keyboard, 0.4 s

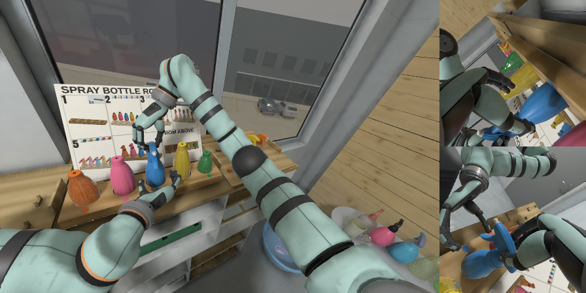R -151 243 332, 0 100 1, -68 1 -73, 11, tips 13 26 104, 17 52 105, 3 47 106. L -125 319 286, -47 17 87, -88 0 -48, 64, tips 13 -1 104, 18 -78 105, 3 -78 105. Base. Head -31 19. Camera 415, 8 55 83, 99 -15 0

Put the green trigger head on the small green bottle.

R> f1 thumb 1 -16 5 index 0 8 2 middle -1 9 5
